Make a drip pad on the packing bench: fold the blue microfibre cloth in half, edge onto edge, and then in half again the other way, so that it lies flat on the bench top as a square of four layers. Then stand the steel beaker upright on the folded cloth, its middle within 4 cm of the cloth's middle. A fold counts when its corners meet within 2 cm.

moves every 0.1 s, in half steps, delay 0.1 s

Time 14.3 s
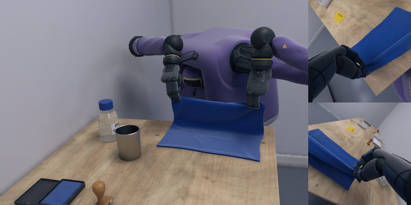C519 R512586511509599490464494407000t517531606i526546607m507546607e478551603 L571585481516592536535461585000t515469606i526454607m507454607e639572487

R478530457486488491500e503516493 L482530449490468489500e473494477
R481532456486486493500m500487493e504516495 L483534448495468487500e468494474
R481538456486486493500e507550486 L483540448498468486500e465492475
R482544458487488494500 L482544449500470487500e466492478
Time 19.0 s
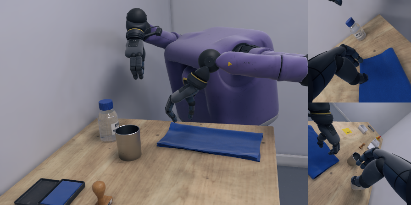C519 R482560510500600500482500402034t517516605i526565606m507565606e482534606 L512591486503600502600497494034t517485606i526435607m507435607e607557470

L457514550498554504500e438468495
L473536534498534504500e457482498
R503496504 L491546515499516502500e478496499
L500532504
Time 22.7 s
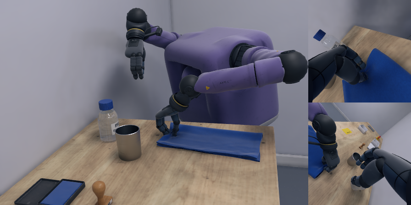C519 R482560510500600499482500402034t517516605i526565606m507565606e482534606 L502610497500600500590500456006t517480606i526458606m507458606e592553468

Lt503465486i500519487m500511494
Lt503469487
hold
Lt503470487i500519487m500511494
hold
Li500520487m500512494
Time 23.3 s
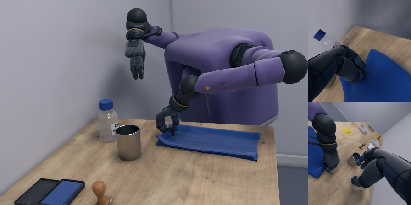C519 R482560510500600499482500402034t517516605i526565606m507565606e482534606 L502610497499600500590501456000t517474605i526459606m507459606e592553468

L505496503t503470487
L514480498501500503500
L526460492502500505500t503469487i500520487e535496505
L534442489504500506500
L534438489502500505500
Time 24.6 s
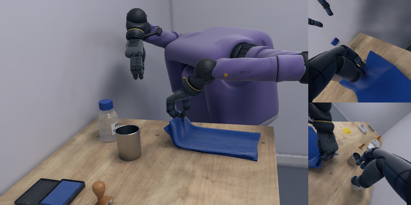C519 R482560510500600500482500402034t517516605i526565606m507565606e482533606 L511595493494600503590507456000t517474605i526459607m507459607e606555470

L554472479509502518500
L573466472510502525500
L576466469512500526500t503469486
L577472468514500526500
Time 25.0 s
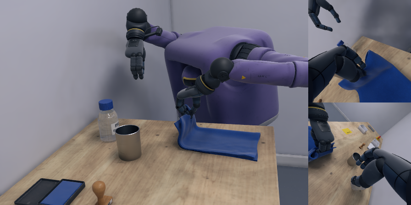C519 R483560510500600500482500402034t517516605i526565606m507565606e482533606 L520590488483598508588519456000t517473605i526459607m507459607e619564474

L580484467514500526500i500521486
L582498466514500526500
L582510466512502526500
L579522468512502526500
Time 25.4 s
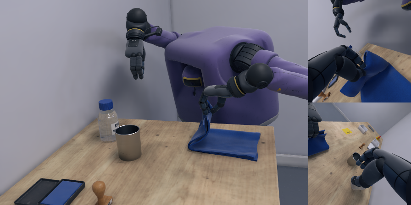C519 R482560510500600499482500402034t517516605i526565606m507565606e482533606 L539587480461590519581543460000t517473605i526458607m507458607e636587489

L576530469513500524500
L573538470511500523500
L568544472510500520500
L555542477508500517500
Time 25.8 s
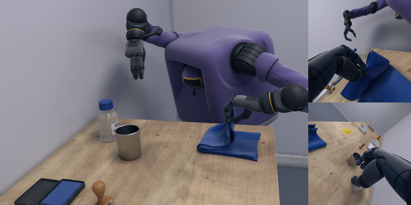C519 R482560510500600499482500402034t517516605i526565606m507565606e482534606 L553594473447581526572559464000t517472605i526458607m507458607e640597498

L541534484506500511500e503520517
L521518492
L507504499501500503500
hold
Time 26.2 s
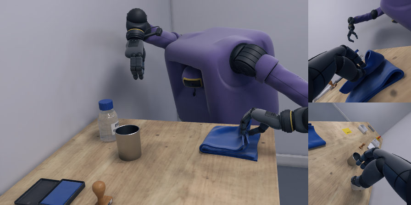C519 R482560510500600500482500402034t517516605i526565606m507565606e482534606 L561601469440574530567567467000t517472605i526458607m507458607e641603503

hold
hold
hold
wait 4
L509496495
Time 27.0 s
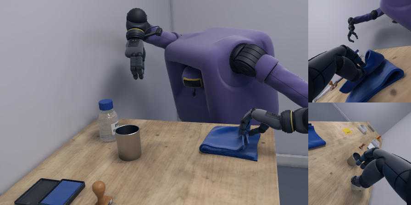C519 R482560510500600500482500402034t517516605i526565606m507565606e482534606 L562601469439574530566567467000t517472605i526458607m507458607e641603503

L518496491
L514496493
hold
hold
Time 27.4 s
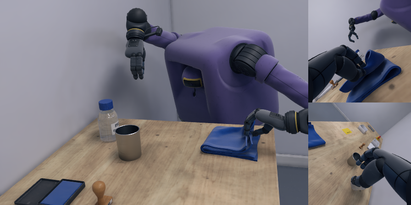C519 R482560510500600500482500402034t517516605i526565606m507565606e482534606 L564601468439574530566567467000t517472605i526458607m507458607e641603503

hold
L506496505
L513496506
L511498505
hold
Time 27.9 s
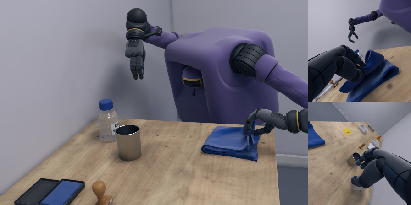C519 R482560510500600500482500402034t517516605i526565606m507565606e482534606 L565601468440574530566567467000t517472605i526458607m507458607e642603504

hold
L501496503
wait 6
L501500503t503472487i500520486m500511493
L501502503t501484494i500506494m500500497
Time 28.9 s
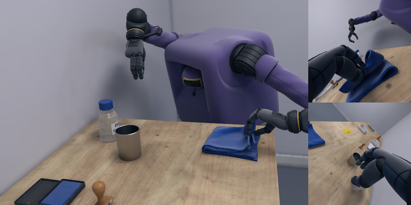C519 R482560510500600500482500402034t517516605i526565606m507565606e482534606 L565601468439574530566567467000t517472605i526458607m507458607e642603504

L504502502t500503500i500487499m500487500
L506502501t500513501i500483499m500479500
L509502500t500516501i500479499m500480499
L512502497499500497500t500511500i500487499
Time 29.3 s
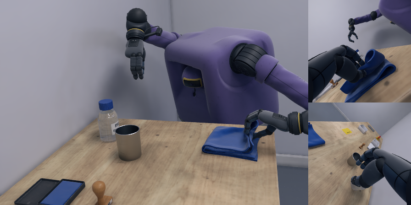C519 R482560510500600500482500402034t517516605i526565606m507565606e482534606 L566602468439574530566568468019t517478606i526443607m507443607e642604505

L527496490494500489500t500504500i500495500m500495500
L540490486489502477500
L547480484485502471500e517454483
L544468490484500468500e518452486
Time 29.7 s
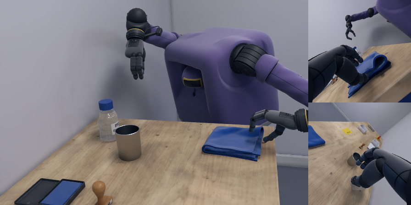C519 R482560510500600500482500402034t517516605i526565606m507565606e482534606 L574601464451583525575555463035t517485606i526435607m507435607e644598503

L532446511485500471500e515460492
L516430536486500474500e512462493
L494444561488500474500
L472472578488500474500
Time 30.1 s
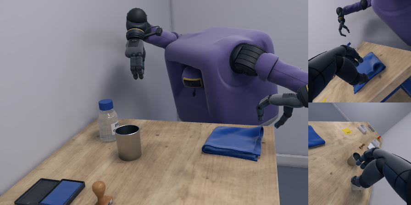C519 R482560510500600500482500402034t517516605i526565606m507565606e482534606 L579591468467593516583536459035t517485606i526435607m507435607e647592502

L467494575490500478500
L469504561492500483500
L483504536
hold
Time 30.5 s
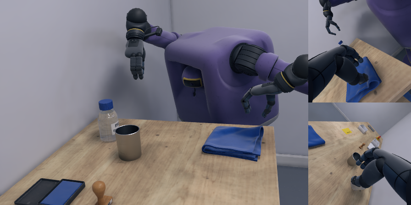C519 R482560510500600500482500402034t517516605i526565606m507565606e482534606 L572591482482598509588520457035t517485606i526435607m507435607e649590503

L500496504500502500500
hold
hold
L498508477498500499500e495486487
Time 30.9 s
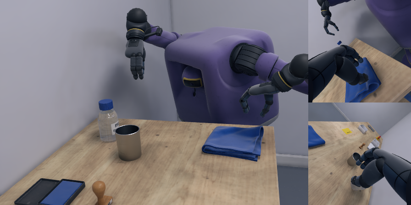C519 R482560510500600500482500402034t517516605i526565606m507565606e482534606 L572591482482598509588520456035t517485606i526435607m507435607e649589503

L492520452497498496500
L488526441
L489530444497500496500
L493542455497500496500
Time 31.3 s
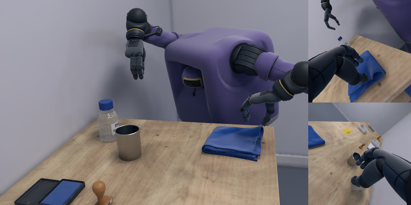C519 R482560510500600499482500402034t517516605i526565606m507565606e482534606 L570596471484598508588518456035t517485606i526435607m507435607e646586498

L495552469
L498550486498500499500
L501540498e505498504
L501522503e502496501
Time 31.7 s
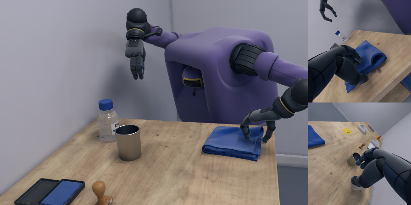C519 R482560510500600500482500402034t517516605i526565606m507565606e482534606 L569607466485599507588516456035t517485606i526435607m507435607e645587498

hold
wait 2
Lt500494500i500505500m500505500
hold
L501498503i500506500m500506500
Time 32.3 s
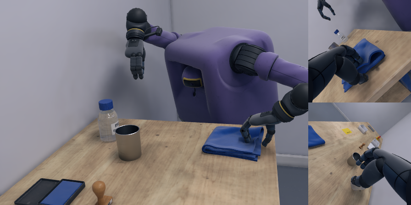C519 R482560510500600499482500402034t517516605i526565606m507565606e482534606 L569608466485599507588516456032t517484606i526436607m507436607e646587498

Lt500496500i500506500m500506500
Lt500496500i500506500m500506500
Lt500496500i500506500m500506500
Lt500496500i500506500m500506500
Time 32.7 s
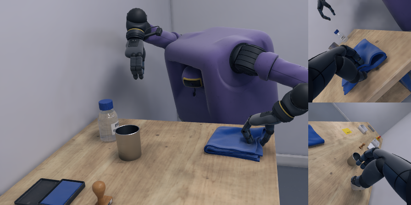C519 R482560510500600500482500402034t517516605i526565606m507565606e482534606 L569608466485599507588516456018t517477606i526443607m507443607e646587498

L501500503t500495500i500506500m500506500
Lt500495500i500506500m500506500
L501498503t499495499i500507499m500507499
Lt499494500i500507499m500507499
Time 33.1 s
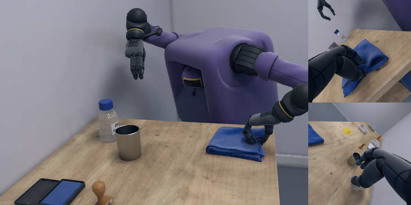C519 R482560510500600499482500402034t517516605i526565606m507565606e482534606 L569608466485599507588516456008t517473606i526449608m507449608e646587498

Li500507499m500507499
Lt500499500i500507499m500507499
Lt500495499i500503499m500503499
Lt501483495i500511495m500507497
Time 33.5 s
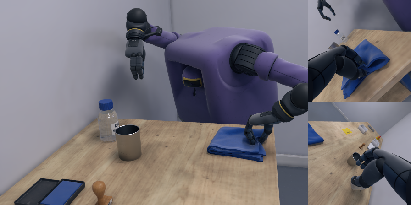C519 R482560510500600499482500402034t517516605i526565606m507565606e482534606 L569608466485599507588516456005t517473607i526453608m507453608e646587498

L504498502t503472489i500518490m500511494
Lt504466483i500523485m500514492
hold
Li500522486
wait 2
L498494504
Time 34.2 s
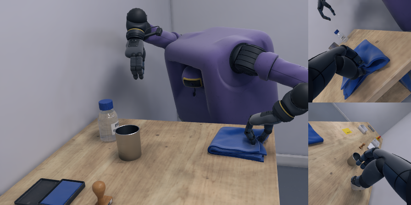C519 R482560510500600500482500402034t517516605i526565606m507565606e482534606 L569608466485599507588516456001t517470606i526453607m507453607e646587498

L482468511498500495500
L465440519497500492500
L461430522496500494500
L467438518496498494500
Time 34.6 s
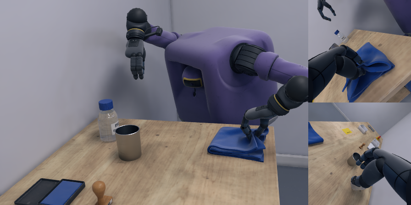C519 R482560510500600500482500402034t517516605i526565606m507565606e482534606 L564600468489599506589512456001t517470606i526453607m507453607e642583493

L482462511
L493486506500500500500
L500496504
hold
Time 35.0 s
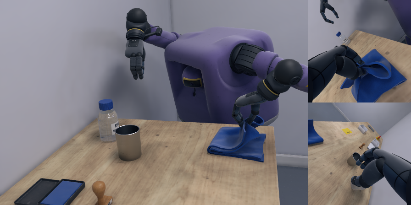C519 R482560510500600500482500402034t517516605i526565606m507565606e482534606 L561594470491600505590510457001t517470606i526453607m507453607e640581490

hold
hold
R494482517502500501500 L473480516498500495500
R488468530 L444462529494500489500
R483462536 L425454538493502488500
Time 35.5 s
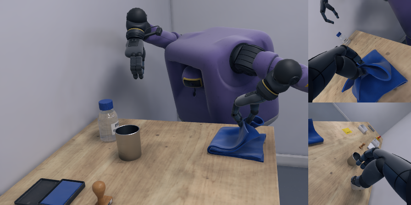C519 R482558512500600500482500402034t517516605i526565606m507565606e481532608 L557592472494600504590508456001t517470606i526453607m507453607e637578486

R485462537 L419456541493502488500
R486460535 L416466542492500485500
R486462535 L413480545492500485500
R487464533 L413502545492500485500
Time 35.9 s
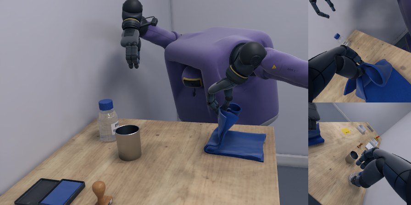C519 R478550519500600500482500402034t517516605i526565606m507565606e478529613 L539584480504600498590495456000t517470606i526454607m507454607e622565475

R487466532 L415520544492500483500
R495478520e501486512 L419534541491500482500
R498490510 L421544541492500485500
L428554537491500487500e405452491
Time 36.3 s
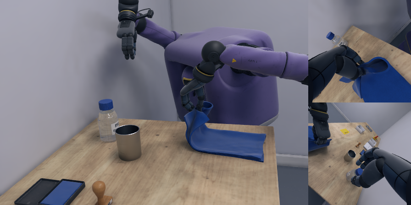C519 R476545523500600500482500402034t517516605i526565606m507565606e478525617 L521590489517598492588481456000t517470606i526454607m507454607e602554469

L434560533493500488500e402456498
R503498504 L445554527494500489500e415466502
L461546522495500491500e432482504
L481526513e461490504
